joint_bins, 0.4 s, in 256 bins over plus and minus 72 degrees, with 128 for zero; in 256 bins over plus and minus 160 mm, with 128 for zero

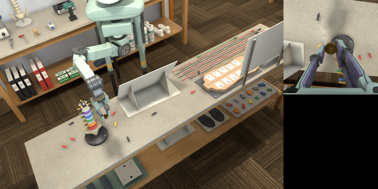R joints 46 112 -87 74 -69 98 -7, 806 -69 992, 0 1 -100, 60 -80 0, 27. Torso joints 617. Base. Camera 1701 242 2039, -70 -7 -71, 1 99 -11

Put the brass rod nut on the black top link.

124 137 130 102 130 143 113 50 128 128 128 128
